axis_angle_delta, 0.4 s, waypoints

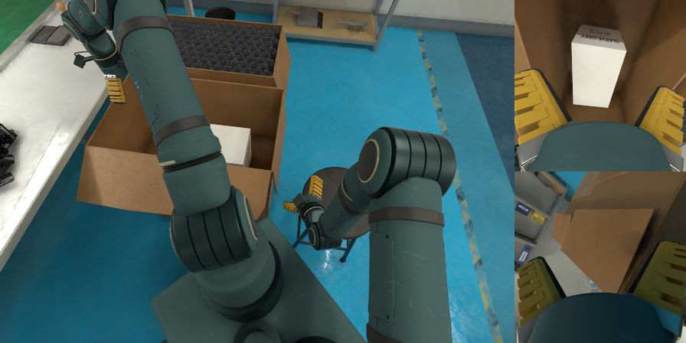R 354 235 656, 36 79 -50, -81 0 -59, 86. L 79 755 845, 7 -7 -99, 71 71 0, 87. Camera 48 53 1388, 28 39 -88, 81 -59 0

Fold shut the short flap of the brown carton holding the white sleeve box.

right position: -0.7 4.1 -5.8; rotation: -0.56 0.43 0.71 0.1
left gripper: 8.7
